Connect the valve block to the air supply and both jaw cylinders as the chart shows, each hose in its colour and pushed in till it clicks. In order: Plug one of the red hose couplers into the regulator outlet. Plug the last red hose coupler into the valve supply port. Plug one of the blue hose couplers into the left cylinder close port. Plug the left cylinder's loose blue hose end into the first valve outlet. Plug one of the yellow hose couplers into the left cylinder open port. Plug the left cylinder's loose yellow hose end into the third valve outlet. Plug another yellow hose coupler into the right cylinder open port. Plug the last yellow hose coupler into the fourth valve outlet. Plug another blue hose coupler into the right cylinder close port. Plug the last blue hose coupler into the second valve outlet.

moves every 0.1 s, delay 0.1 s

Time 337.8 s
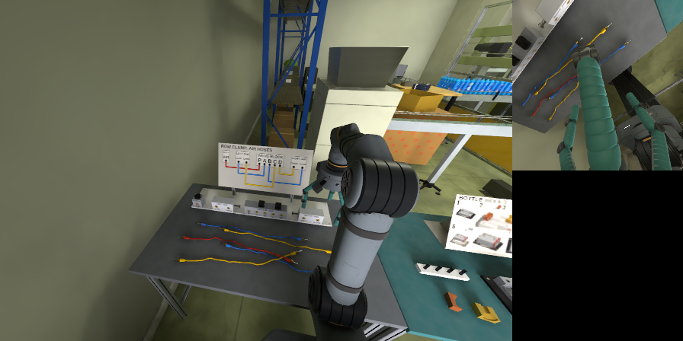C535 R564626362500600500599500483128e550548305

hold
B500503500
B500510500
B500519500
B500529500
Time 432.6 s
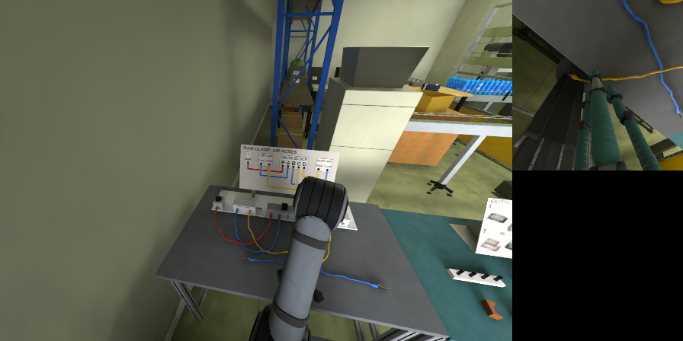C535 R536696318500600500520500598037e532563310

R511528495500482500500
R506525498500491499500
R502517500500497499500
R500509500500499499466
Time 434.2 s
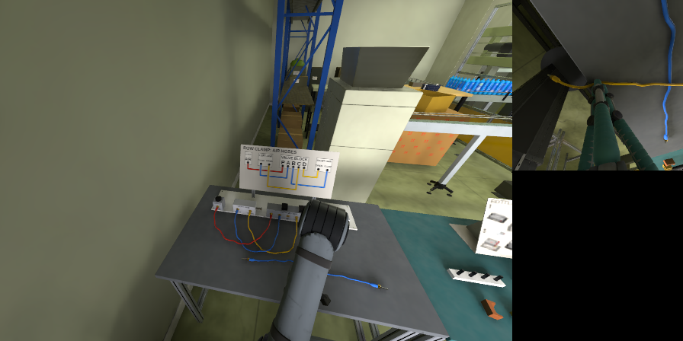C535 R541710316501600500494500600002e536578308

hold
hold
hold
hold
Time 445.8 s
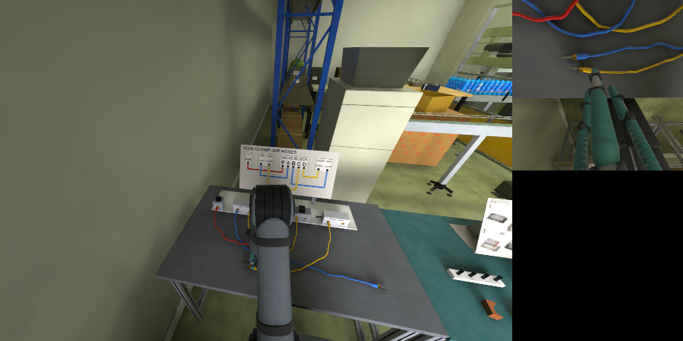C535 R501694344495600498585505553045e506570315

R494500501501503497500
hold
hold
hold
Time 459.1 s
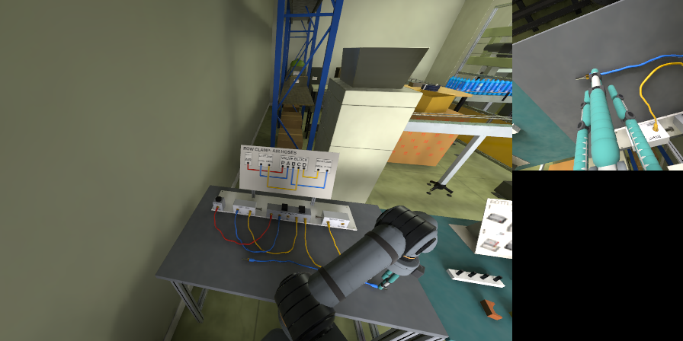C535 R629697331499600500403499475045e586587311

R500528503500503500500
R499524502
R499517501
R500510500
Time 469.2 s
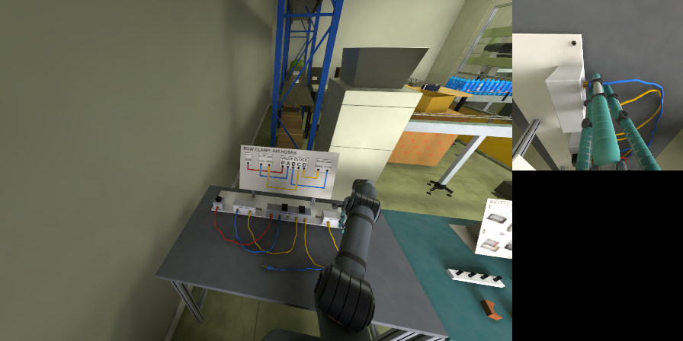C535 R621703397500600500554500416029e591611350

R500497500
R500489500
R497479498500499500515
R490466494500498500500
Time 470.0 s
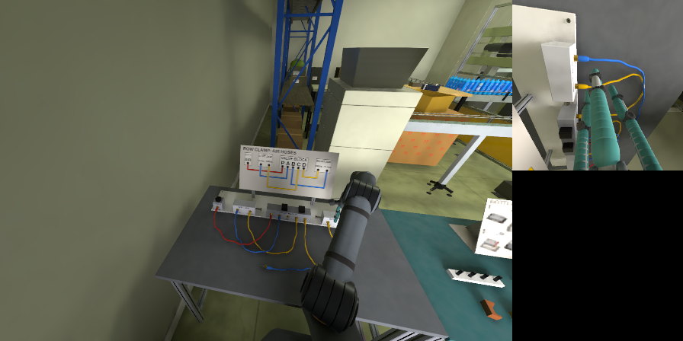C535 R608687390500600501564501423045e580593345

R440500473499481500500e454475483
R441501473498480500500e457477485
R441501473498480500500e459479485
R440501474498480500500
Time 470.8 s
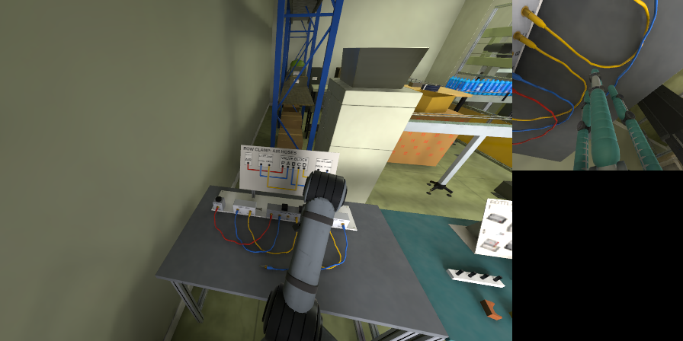C535 R557688367500600501596500473045e542572329

R443503476499481500500
R442505475499480500500
R445507475499481500500
R452510478499481501500
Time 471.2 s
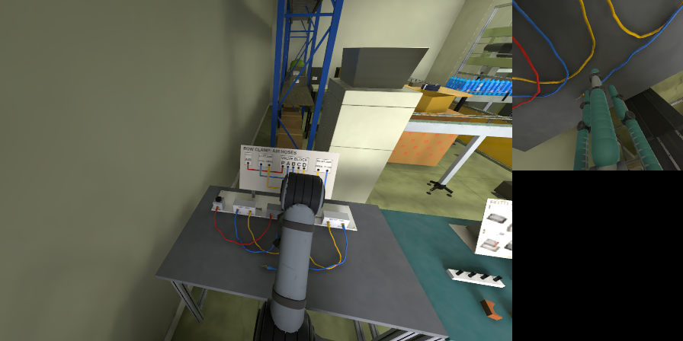C535 R532689356501600501600499503045e526568322

R462511482499483501500e476506492
R475510488499487501500e484506494
R487507494500492500500e492503501
R496504498e497501501
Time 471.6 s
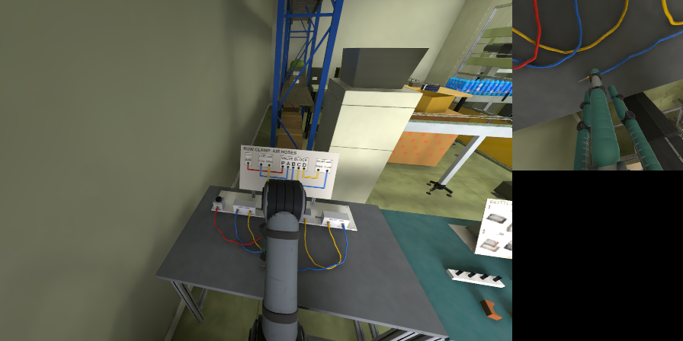C535 R517694349501600500597499525045e515569319

hold
hold
hold
R500505498500499501500
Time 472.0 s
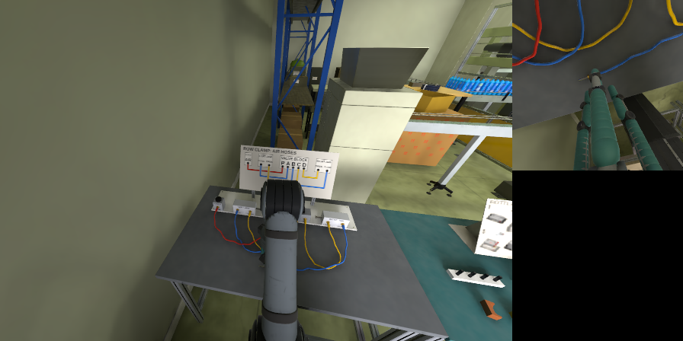C535 R517695349501600500596499526045e514570319

R500512496499497501500
R501521495499496500500
R500527495500495500500
R500528496501496500500
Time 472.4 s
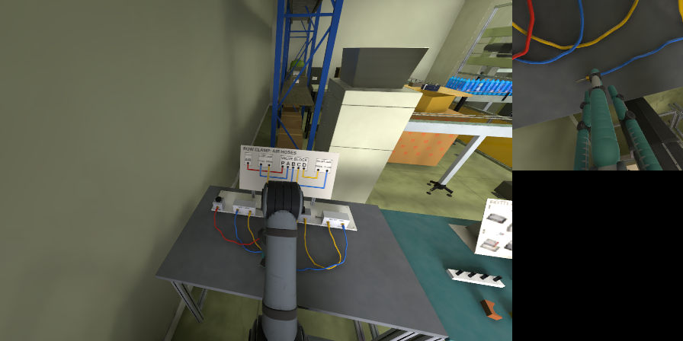C535 R517701347500600499595500531045e515573322

R500524497
R500516499
R500509500500500500500
R500504501
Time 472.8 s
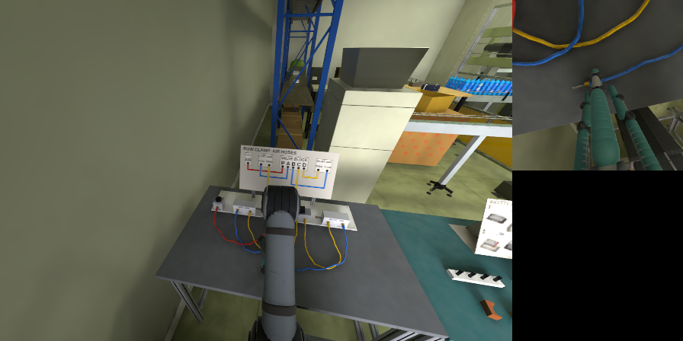C535 R517711346500600500594500533045e515581326

hold
hold
R501500500500500500468
hold
hold
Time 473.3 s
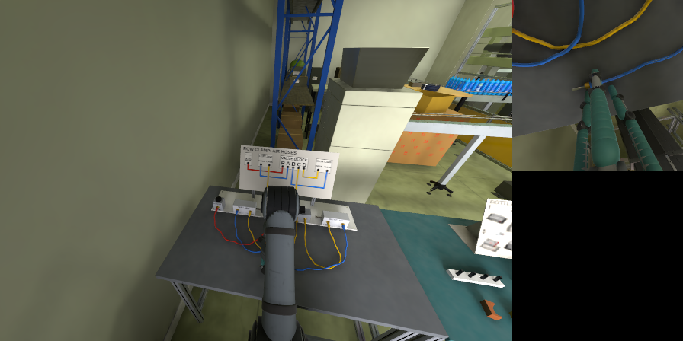C535 R517711346500600500594500533045e516582327

hold
hold
hold
hold
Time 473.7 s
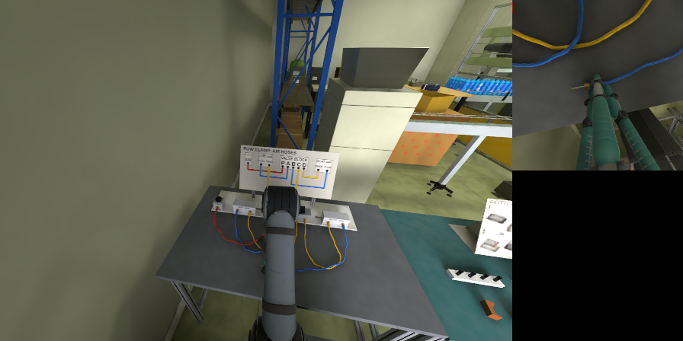C535 R517711346500600500594500533019e516582327

hold
R500500500500500500492
hold
hold
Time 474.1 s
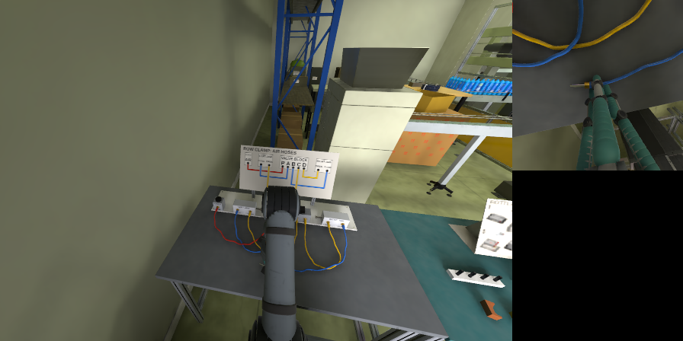C535 R517711346500600500594500533018e516582327

hold
hold
R500495500
R501489501
R503480503500502500500
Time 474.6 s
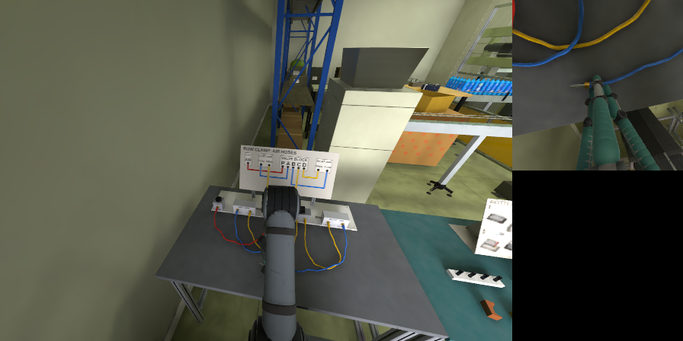C535 R517710346500600500594500533018e516581327

R505474507500506500500
R509474515500514500500
R513479523499522500500
R516487529499527500500
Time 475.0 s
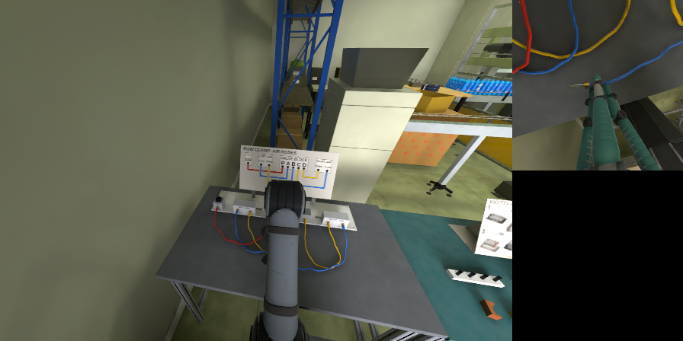C535 R520699351500600500598500518018e517574324

R518494533500529500500
R518498533501529500500
R519500533501529500500
R519501533501530500500
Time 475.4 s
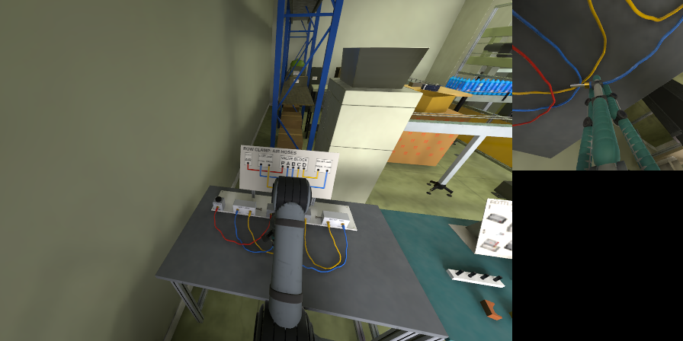C535 R528696365500600499597500475018e522575329

R519501533500530500500
R519501533501529500500
R519502532501529500500e513517515
R517503532501526500500e511521514
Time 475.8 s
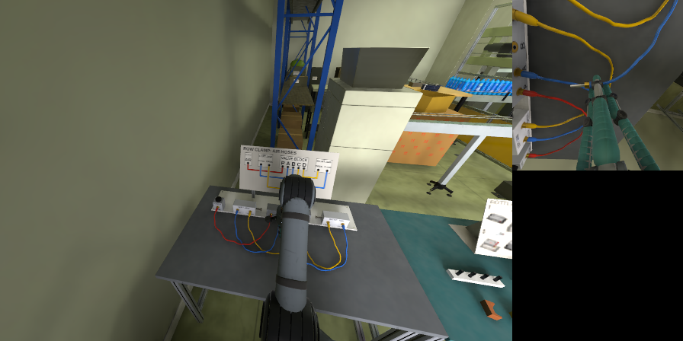C535 R536697380500600499575499434018e528582337

R515505533501521500500e511521516
R511509530501512499500
R508513526501505500500
R505511522
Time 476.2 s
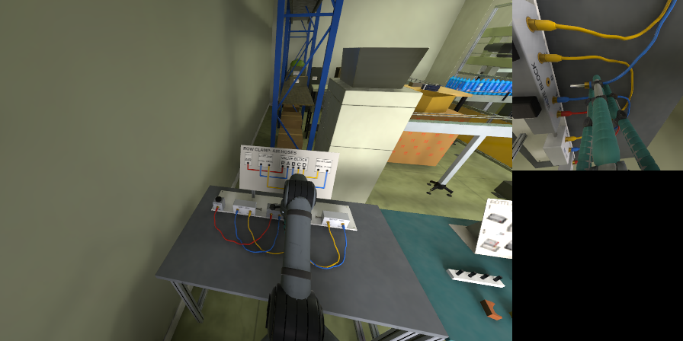C535 R542700393500600498556499417018e533591345

R503506518
R501503512
R500501507
R500500503
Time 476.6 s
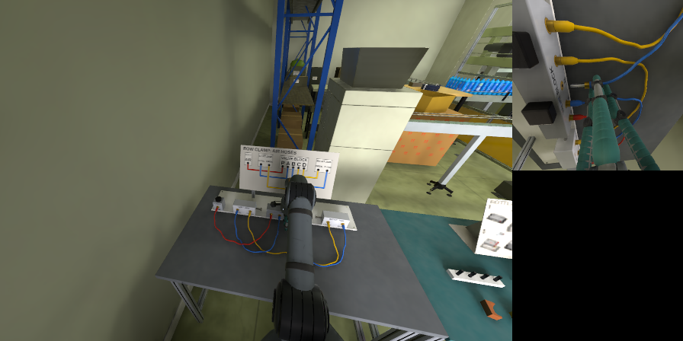C535 R543703400499600499555500417018e535598350

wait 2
R500500500
hold
R501499503
R502499506500501499500
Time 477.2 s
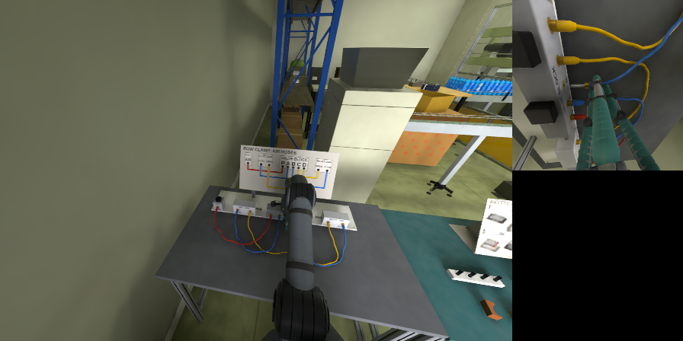C535 R543703401499600499555500417018e535598351

R503500509
R502501510
R502500511
R502499511
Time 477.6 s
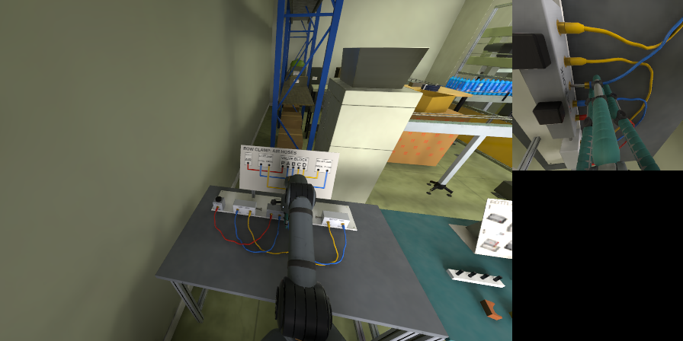C535 R544702404500600499554499416018e536600353

R502499512
R503500513
R503500515
R504500516
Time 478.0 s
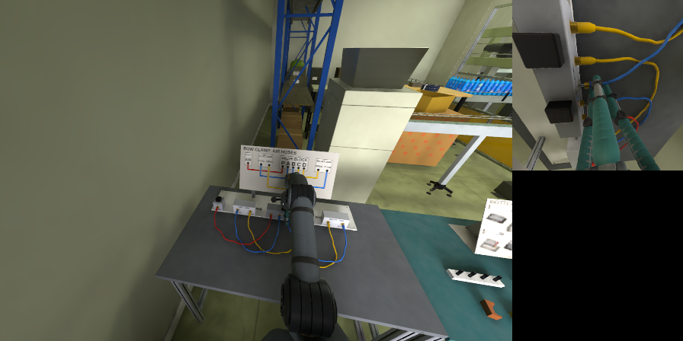C535 R545702408500600498554498416018e538604356

R504500517
R504500516
R503500513
R502500510
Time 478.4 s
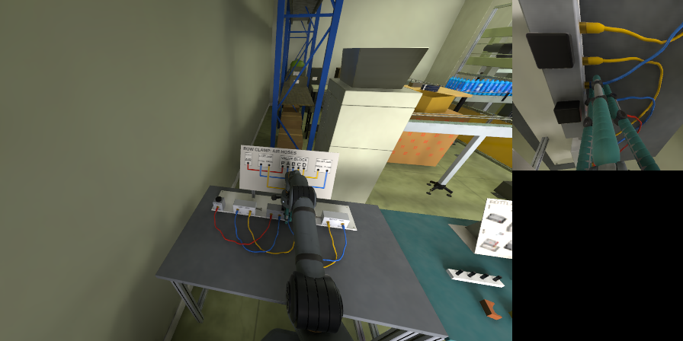C535 R545702412500600497554498416018e540608359

R502500507
R501500503
R501499500
R501499498
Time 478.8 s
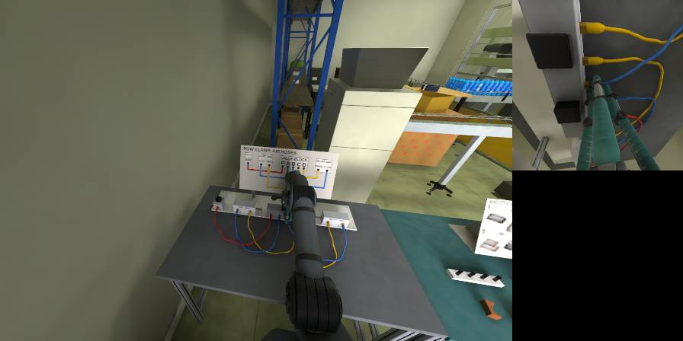C535 R545702411500600498554499416018e540607358

hold
hold
R500500498500500500515
R500500498500500500512
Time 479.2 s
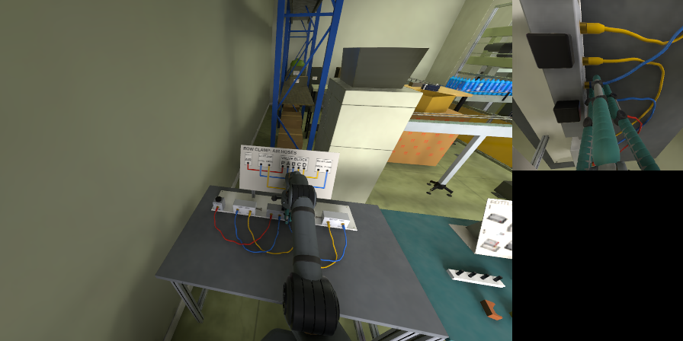C535 R545702411500600500555500416018e539605356

hold
hold
R501499498
R501492498
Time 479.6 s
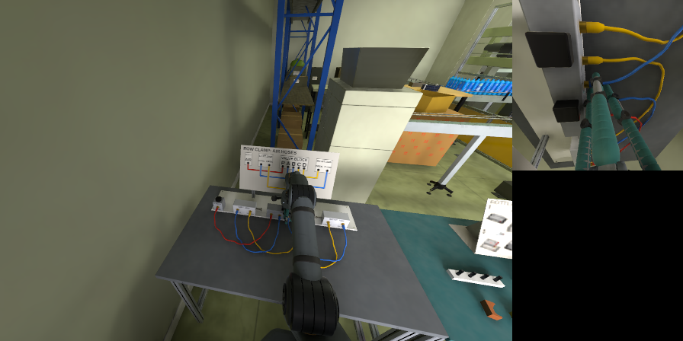C535 R545702411500600500555500416029e539605356

R500483497499500500540
R499467492
R497454485500500500500
R495450473
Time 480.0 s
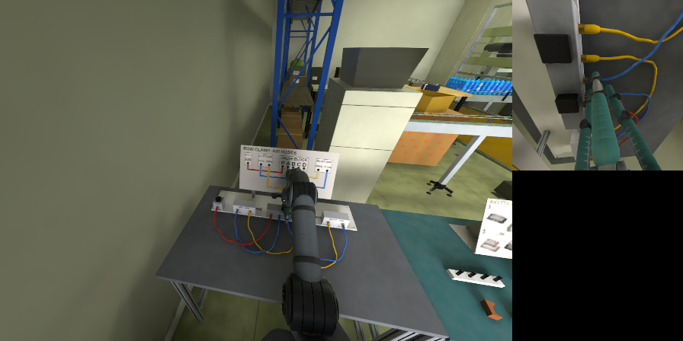C535 R545695409500600499555500416036e538599354

R494453462
R494457456
R494460455e487461461
R493465459
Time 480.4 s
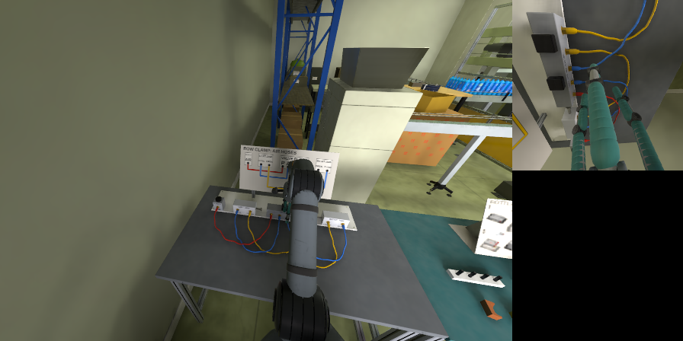C535 R543674395500600501555501416070e534577340

R493470464
R495480474
R497489485
R498496494
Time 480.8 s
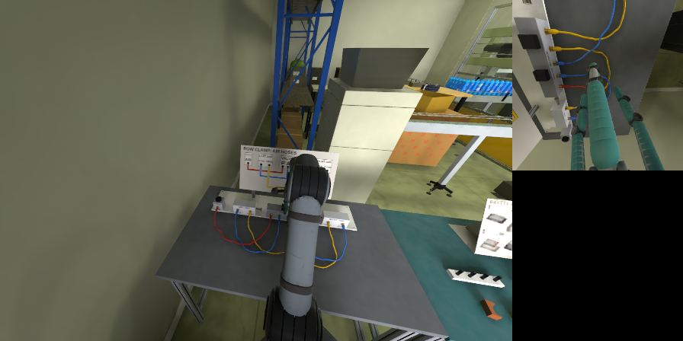C535 R541661380500600501555501416070e529564326

hold
hold
hold
hold
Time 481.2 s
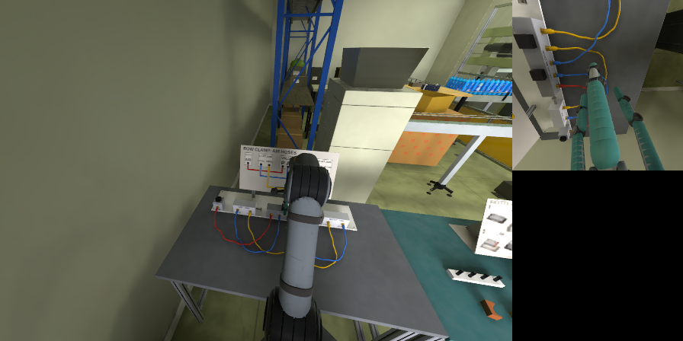C535 R540660378500600500555500416070e529564324

hold
hold
hold
hold
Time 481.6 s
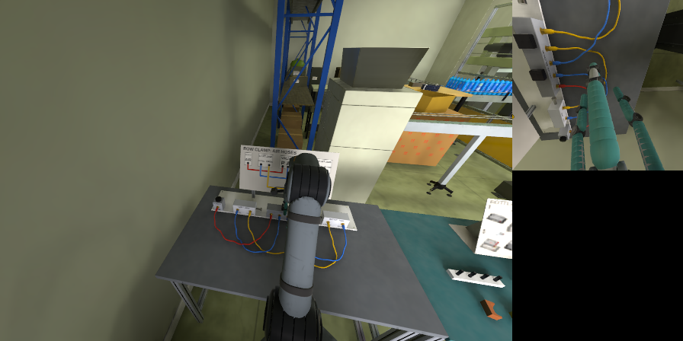C535 R540660378500600500555500416070e529564324

hold
hold
hold
hold
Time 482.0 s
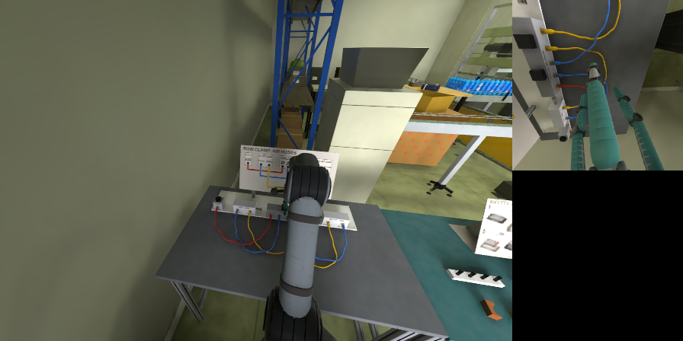C535 R540660378500600500555500416070e529564324

done
